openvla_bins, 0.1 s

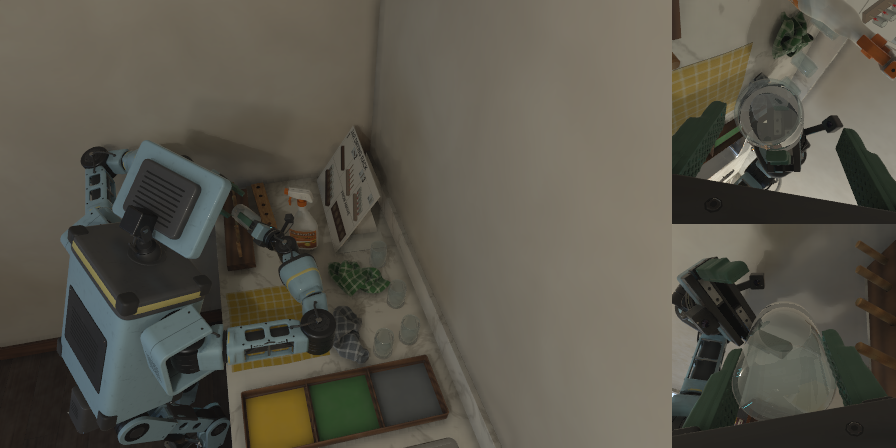R -292 -17 1674, -69 -48 54, 50 24 84, 59. L -345 -68 1693, 82 56 10, 56 -75 -36, 87. Base. Camera 1396, 1 -70 -71

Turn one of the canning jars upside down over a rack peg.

126 129 128 121 133 121 123 128 126 130 137 137 130 194 128 128 128
